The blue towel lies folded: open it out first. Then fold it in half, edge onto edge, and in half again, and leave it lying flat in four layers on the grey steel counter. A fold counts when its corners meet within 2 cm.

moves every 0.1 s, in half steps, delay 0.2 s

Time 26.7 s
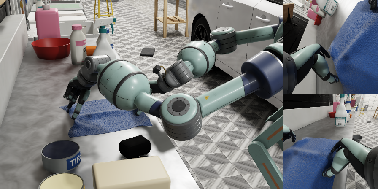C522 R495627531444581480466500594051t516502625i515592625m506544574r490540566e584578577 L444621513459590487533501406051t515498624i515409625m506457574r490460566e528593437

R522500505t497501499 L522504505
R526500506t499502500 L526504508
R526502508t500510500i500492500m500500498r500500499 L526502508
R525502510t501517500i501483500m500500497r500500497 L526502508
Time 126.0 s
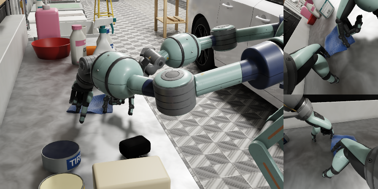C522 R480627523487584447405506532053t515500624i515593625m507544574r490540566e584576579 L450625515477596486530494405053t515500624i515406625m506456574r490460566e523575436

R512504499
R518504499i499500501 Li501501500
R524502502
R526502502
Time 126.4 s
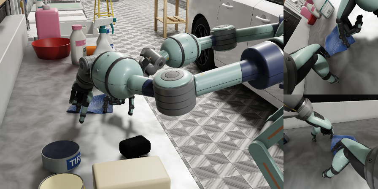C522 R481627523487584447405505532054t515500624i516595625m507544574r490540566e584576581 L450625515477596486530494405053t515500624i515406626m506456574r490460566e523575436

R526502502i499495501
R524502502i499494500
R518502499
Ri499495500
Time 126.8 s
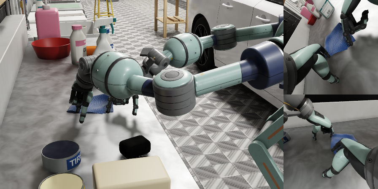C522 R485627524487584447405506532055t515500624i516596626m507544574r490540566e586576585 L450625515477596486530494405053t515500624i515407625m506456574r490460566e523575436

hold
Ri498496500
hold
R504490496
R498482494 L502502498
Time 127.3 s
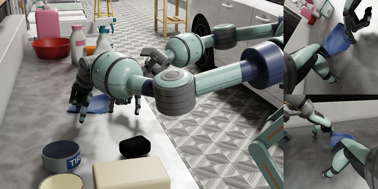C522 R486627524487584447405506532053t515500624i515593625m507544574r490540566e586576586 L450625515477596486530494405053t515500624i515407625m506456574r490460566e523575436

R488482493i500500501
R480494493i501503500 Li500499500
R482502493
R488510495
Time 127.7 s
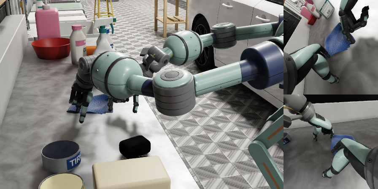C522 R483624523488584447405506532052t515500624i514591626m507544574r490540566e585574584 L450625515477596486530494405053t515500624i515407625m506456574r490460566e523575436

R496514498
R504514500
Li500501500
R508506501
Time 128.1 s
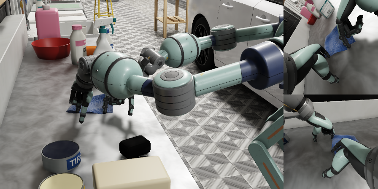C522 R480627522488584447405506532053t515500624i515593625m507544574r490540566e584575579 L450625515477596486530494405053t515500624i515406625m506456574r490460566e523575436

hold
hold
R510504499 Li501501500
R514504499
R520504499i498500500
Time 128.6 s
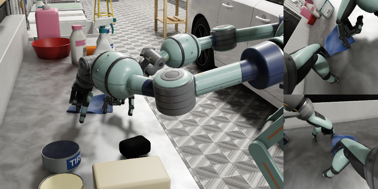C522 R480627522487584447405505532054t515500624i516594625m507544574r490540566e584576579 L450625515477596486530493405053t515500624i514406625m506456574r490460566e523575436

R522504501
Ri498497500
hold
R508504499i498494501
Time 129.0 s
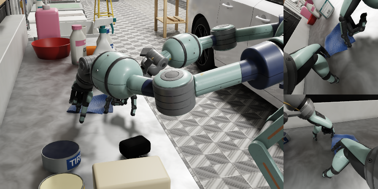C522 R483627523487584447405505532055t515500624i516597625m507544574r490540566e585576582 L450625515477596486530493405053t515500624i515407625m506456574r490460566e523575436

Ri498494501
Ri498493501 Li500500501
R512504499i498492501
R516502499i498491501
R520502499i498491501
R522504499i499492501
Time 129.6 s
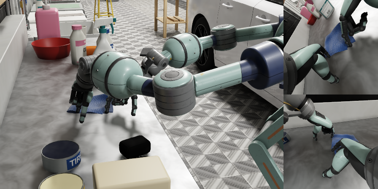C522 R483627522487584447405505532055t515500624i515596625m507544574r490540566e585576583 L450625515477596486529494405053t515500624i515407626m506456574r490460566e523575436

R518504499
Ri499496500
hold
Ri499498500
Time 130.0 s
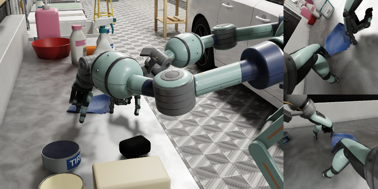C522 R486626523487584447405505532052t515500624i514591626m507544574r490540566e586576585 L450625515477596486530494405053t515500624i515407626m506456574r490460566e523575436

R506502498i499499500 Li501500499
R504492500
R500482500i499499500
R488482497i501502500
R480492495i501503500
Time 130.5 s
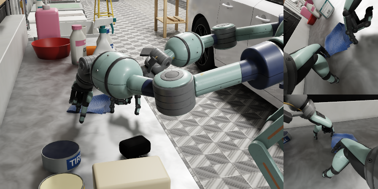C522 R485625523488584447405506532052t515500624i514590626m507544574r490540566e585574585 L450625515477596486530494405053t515500624i515407625m506456574r490460566e523575436

R480504497
R488512499 L502504496i500501501
R498514500
R504514500 L504504498
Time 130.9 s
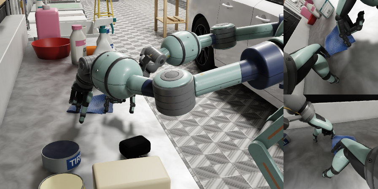C522 R481625522488584447405507532053t515500624i515592626m507544574r490540566e584574580 L450625515477596486530494405053t515500624i515406625m506456574r490460566e523575436

R506508500
Ri500501500
hold
R506506498i499502499
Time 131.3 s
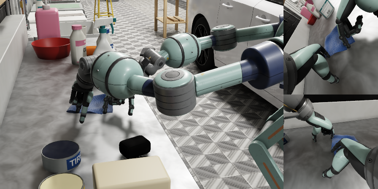C522 R480627523487584447405506532053t515500624i516592626m507544574r490540566e584575579 L450625515477596486530494405053t515500624i514406625m506456574r490460566e523575436

hold
L496504496i502501500
L492504495
Ri498502500 L488504497
Ri498502500 L484504497
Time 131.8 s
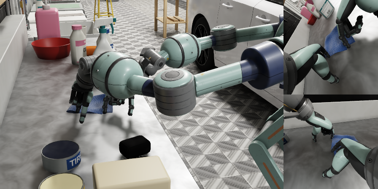C522 R480627523487584447405505532053t515500624i516592625m507544574r490540566e584575579 L449625515477596486530494405053t515500624i515407625m506456574r490460566e523575436

L484504497
L486504497
Ri498500500 L490504497i499500500
hold
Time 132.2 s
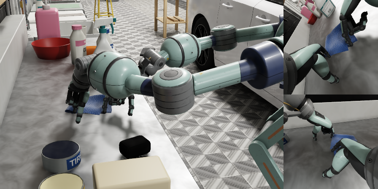C522 R480627523487584447405505532054t515500624i516595625m507544574r490540566e584575579 L446625515477596487529494405053t515500624i516408625m506456574r490460566e522575439

L500502498
Ri498499500 Li499499500
Ri497499500
R506502498 L502498498
R506490498 L500486496i500499500
R508474501i498498500 L502472494
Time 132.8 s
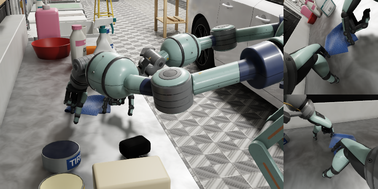C522 R480627522487584447405505532054t515500624i515594625m507544574r490540566e584575579 L445625514477596486530493405053t515500624i515407625m506456574r490460566e522575440

R512470503 L522470493
R516476507i502500500 L545478493e501494492
R517484509 L555488492e503496486
R517490511 L556494496e505500486
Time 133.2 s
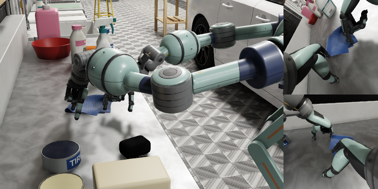C522 R481622523488584447405506532053t515500624i513593625m507544574r490540566e584573581 L449621513477596486530493405053t515500624i515407625m506456574r490460566e523573435

R517496511 L556498500e505502490
R515500511 L554500500
R512498505 L536498500
hold
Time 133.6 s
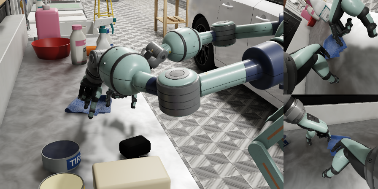C522 R483621526488584447405506532053t515500624i515593625m507544574r490540566e585572585 L459620513477596486530493405053t515500624i515407625m506456574r490460566e525572429

hold
hold
L502498498502500500500
hold
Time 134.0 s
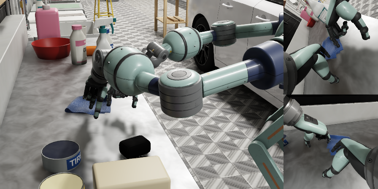C522 R483621526488584447405507532053t515500624i515593625m507544574r490540566e585572586 L462620513477596486530493405053t515500624i515407625m506456574r490460566e526572427

R508498499
hold
R506498500
hold
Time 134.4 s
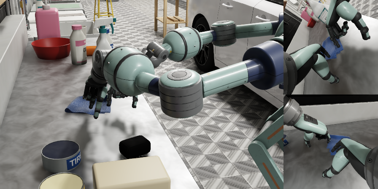C522 R484621526488584447405507532053t515500624i515593625m507544574r490540566e585572586 L462620513477596486530494405053t515500624i515407625m506456574r490460566e526572426

hold
hold
R506508498 L500506502
R506518498 L496514506
R506522498 L496518506
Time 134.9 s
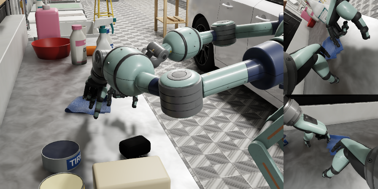C522 R484622527488584447405506532053t515500624i515593625m507544574r490540566e585573586 L461621513477596486530494405053t515500624i515407625m506456574r490460566e526572427

R506518498 L500516502
R506514498 L502514498
R506510496 L504510498
L504506498
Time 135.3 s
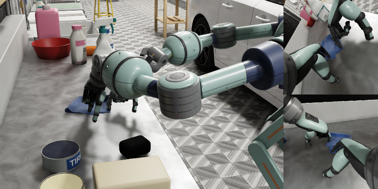C522 R483626527488584447405506532053t515500624i515594625m507544574r490540566e586575586 L460625514477596486530493405053t515500624i515406625m506456574r490460566e526574428

R506506498 Li501501500
hold
Ri500498500
Ri499499500
Ri499499500 L506502500
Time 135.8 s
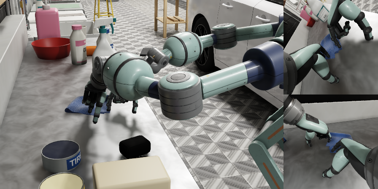C522 R483626527487584447405505532054t515500624i516594625m507544574r490540566e586575586 L461625514477596487530494405053t515500624i514406625m506456574r490460566e526574428

L512502503i502501501
L516502505
L516504507
L518504507i502501500
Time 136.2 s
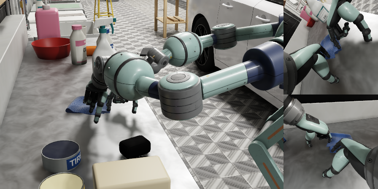C522 R483626527487584447405505532054t515500624i516594625m507544574r490540566e586575586 L462625515477596487530494405053t515500624i514406625m506456574r490460566e526574428

Ri498498500 L518504507
hold
hold
hold
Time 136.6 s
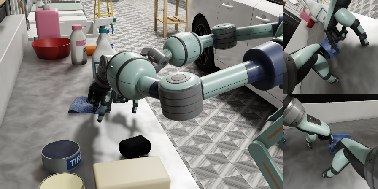C522 R483626527487584447405505532053t515500624i515594625m507544574r490540566e586575586 L464625516477596487530494405053t515500624i515407625m506456574r490460566e526574428

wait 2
L498504496
L494504494
Ri499498501 L489504489
L487504487
L485504487
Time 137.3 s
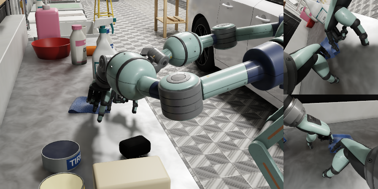C522 R483626526487584447405505532053t515500624i515593625m507544574r490540566e586575586 L464625516477596487530495405053t515500624i516407625m506456574r490460566e526575428

L487504489
L493504491
Li499501501
hold
